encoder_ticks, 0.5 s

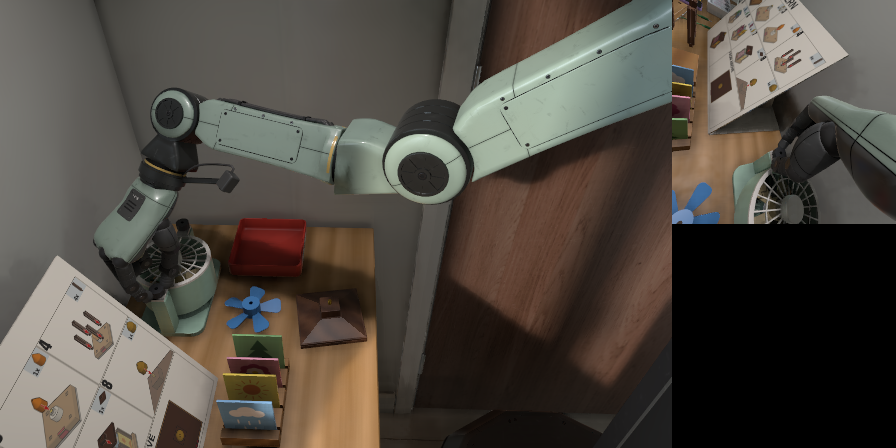R joints 18 44 50 35 -80 -70, 765 -87 865, 1 1 -100, 64 77 1, 8, tips 20 36 149, 21 71 150, 8 54 76, -14 52 67. Torso joints 661. Base. Camera 468 411 1426, 3 -76 -65, -100 -4 0
2247,2544,2621,2446,1138,1252,8,20,36,149,21,71,150,8,54,76,-14,52,67,661,0,0,2048

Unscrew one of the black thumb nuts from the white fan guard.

2247,2544,2621,2445,1138,1253,11,20,33,149,21,73,151,8,54,76,-14,52,67,661,0,0,2048
